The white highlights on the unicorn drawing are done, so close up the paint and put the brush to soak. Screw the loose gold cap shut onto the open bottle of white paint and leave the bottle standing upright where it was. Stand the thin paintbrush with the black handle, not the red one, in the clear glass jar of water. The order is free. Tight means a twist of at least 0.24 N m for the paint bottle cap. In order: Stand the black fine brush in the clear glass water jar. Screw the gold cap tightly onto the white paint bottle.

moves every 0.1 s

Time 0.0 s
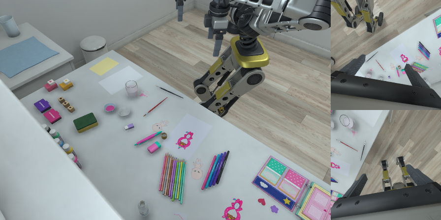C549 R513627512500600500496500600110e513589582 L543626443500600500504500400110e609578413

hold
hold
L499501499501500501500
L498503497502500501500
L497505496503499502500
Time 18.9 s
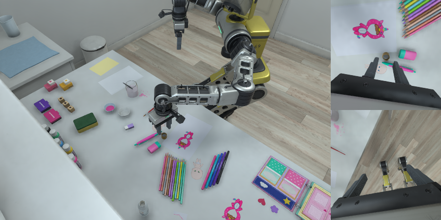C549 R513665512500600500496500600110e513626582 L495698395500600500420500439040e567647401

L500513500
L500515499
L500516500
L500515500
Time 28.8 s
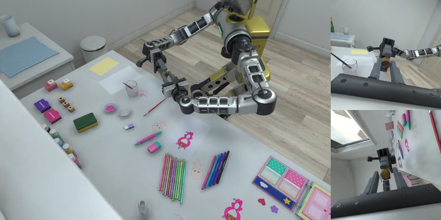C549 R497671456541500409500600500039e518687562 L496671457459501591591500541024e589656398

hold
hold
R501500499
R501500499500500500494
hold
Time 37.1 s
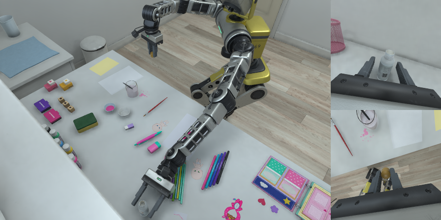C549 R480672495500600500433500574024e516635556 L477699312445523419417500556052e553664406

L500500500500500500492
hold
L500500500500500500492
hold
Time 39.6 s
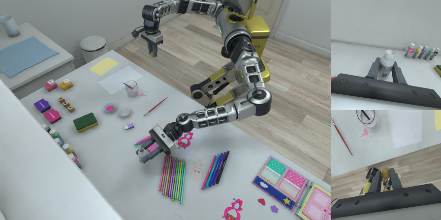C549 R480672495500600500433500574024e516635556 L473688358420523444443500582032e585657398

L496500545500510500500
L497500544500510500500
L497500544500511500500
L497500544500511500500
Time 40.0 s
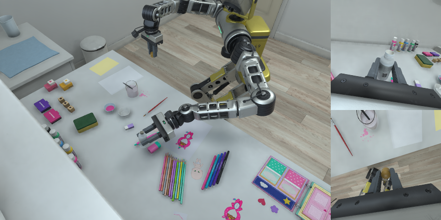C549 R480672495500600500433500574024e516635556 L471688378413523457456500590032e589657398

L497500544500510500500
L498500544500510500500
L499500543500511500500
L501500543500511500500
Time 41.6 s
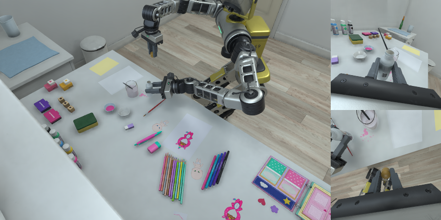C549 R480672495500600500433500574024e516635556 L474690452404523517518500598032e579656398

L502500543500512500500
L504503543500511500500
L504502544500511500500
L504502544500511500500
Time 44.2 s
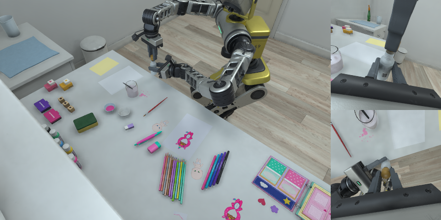C549 R480677495500600500433500574024e515637556 L477691496418523553554500584032e551654406

R500504500
hold
hold
R500500500
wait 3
R499501500
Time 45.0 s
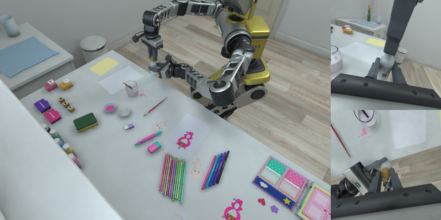C549 R480678495500600500433500574024e515638556 L477691496418523553554500584032e551654406

R499502500
R500503499
R500503500
R500504500
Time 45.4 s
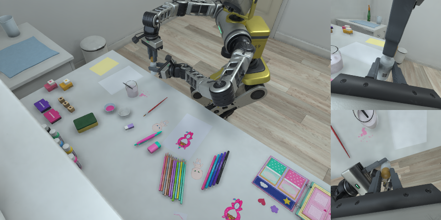C549 R480679495500600500433500574024e515638556 L477691496418523553554500584032e551654406

R500504500
R500503500
R500502500
hold
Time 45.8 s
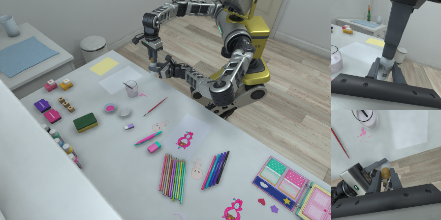C549 R480680495500600500433500574024e514639556 L477691496418523553554500584032e551654406

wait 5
R500500500
R500501500
R500502500
R500502501
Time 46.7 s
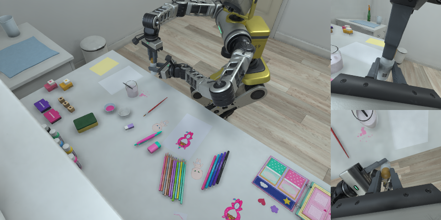C549 R480681495500600500433500574024e514639557 L477691496418523553554500584032e551654406

hold
hold
hold
R500501500500519500500
R500501500500539500500
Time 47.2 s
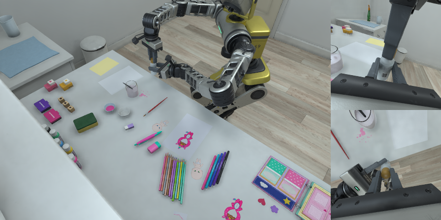C549 R480681495500600500441500581024e514639557 L477691496418523553554500584032e551654406

R500501500500546500500
R500501500500547500500
R500502500500547500500
R500502500500547500500 L500499500
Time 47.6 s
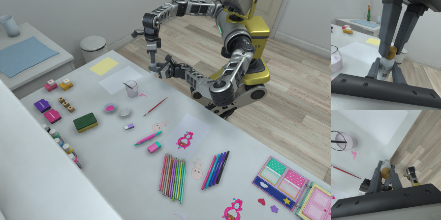C549 R480681495500600500506500600024e514639557 L477691496418523553554500584032e551654406

R500501500500547500500
R500501500500547500500
R500501500500547500500
R500502500500547500500
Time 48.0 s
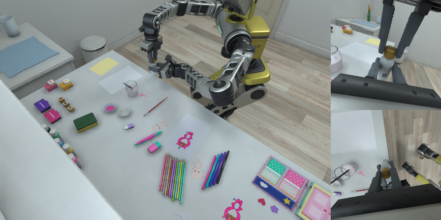C549 R480681495500600500569500572024e514638557 L477691496418523553554500584032e551654406

R500502500500547500500
R500501500500547500500
R500501500500546500500
R500502500500546500500
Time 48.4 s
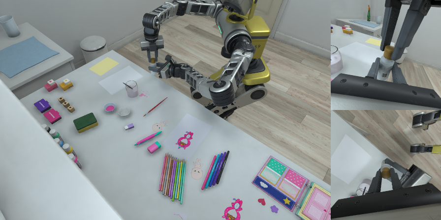C549 R480681495500600500599500511024e514638557 L477691496418523553554500584032e551653406

R500502500500547500500
R500502500500547500500
R500502500500547500500
R500502500500547500500
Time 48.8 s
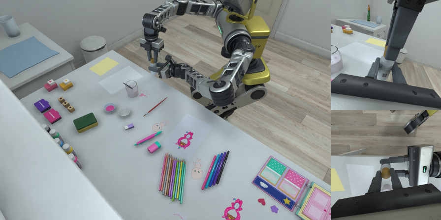C549 R480681495500600500588500452024e515637557 L477691496418523553554500584032e551654406

R500501500500547500500
R500501500500547500500
R500502500500547500500
R500502500500547500500
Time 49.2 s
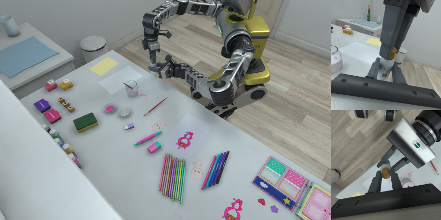C549 R480681495500600499528499404024e515636557 L477691496418523553554500584032e551654406

R500502499501547500500
R500501499501543500500
R501501499500527500500
hold
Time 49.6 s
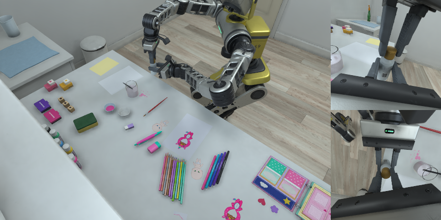C549 R480681494500600500471500404024e515635557 L477691496418523553554500584032e551654406

hold
R500502499500500500500
hold
hold
R501501500500514500500
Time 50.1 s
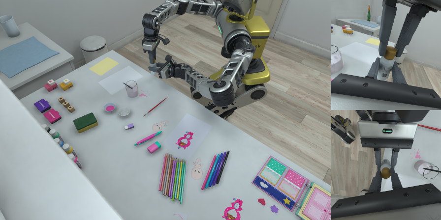C549 R480681494500600500467500406024e515635557 L477691496418523553554500584032e551654406

R501501500500529500500
R501501500500535500500
R500501500500535500500
R500501500500535500500
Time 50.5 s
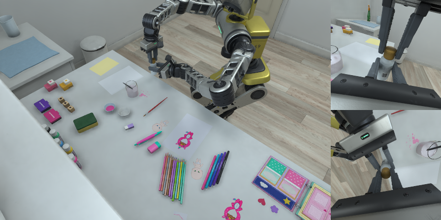C549 R480681495500600500425500434024e515635557 L477691496418523553554500584032e551654406

R500501500500532500500
R501501500500520500500
hold
hold
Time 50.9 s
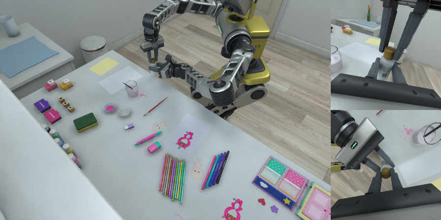C549 R480681495500600500411500454024e515634557 L477691496418523553554500584032e551654406

R500501500500500500500
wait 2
R500502500500512500500
R500502500500524500500
R500502500500529500500
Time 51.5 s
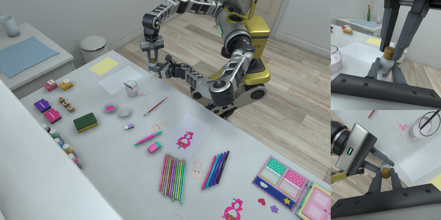C549 R480682495500600500404500470024e515634557 L477691496418523553554500584032e551654406

R500502500500530500500
R500502500500530500500
R500502500501527500500
R500502499501517500500
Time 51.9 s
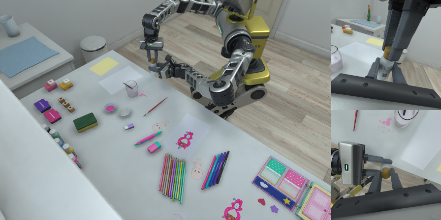C549 R480682495500600500401500516024e516633557 L477691496418523553554500584032e551654406

hold
R501502500500501501500
hold
R500502500500500500500
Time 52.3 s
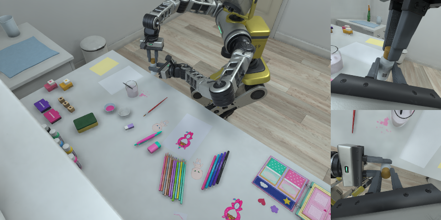C549 R480682495500600500402500519024e516633557 L477691496418523553554500584032e551654406

hold
hold
R500502500500499500516
hold
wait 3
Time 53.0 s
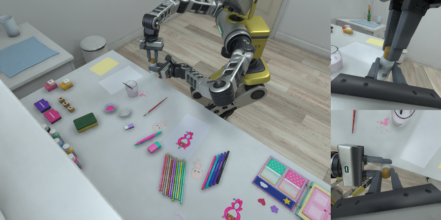C549 R480682495500600500402500519024e516633557 L477691496418523553554500584032e551654406

hold
hold
hold
R500500500500497500500
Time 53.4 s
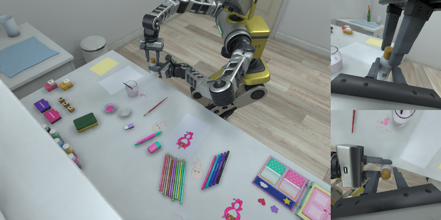C549 R480682495500600500402500518040e516633557 L477691496418523553554500584032e551653406

R500499500500478500500
R500499500500458500500
R501500499500449500500
R500500499500447500500
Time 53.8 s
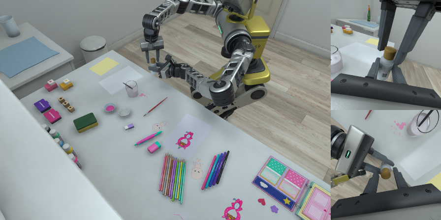C549 R480682494500600500405500468040e516634557 L477691496418523553554500584032e551654406

R500500500500447500500
R500500500500447500500
R500500500499447500500
R500500500499447500500
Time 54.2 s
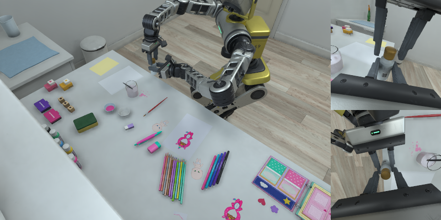C549 R480682494500600500457500410040e515636557 L477691496418523553554500584032e551654406

R500500501500447501500
R500500500500447501500
R500499500500447500500
R500499500500448500500
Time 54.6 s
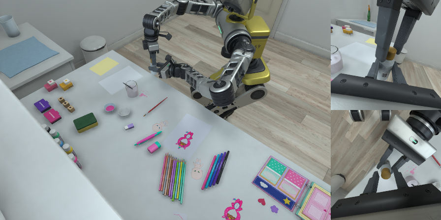C549 R480682495500600500534500406040e515637557 L477691496418523553554500584032e551654406

R500500500500447500500
R500501500500447500500
R500500500500447500500
R500500500500447500500
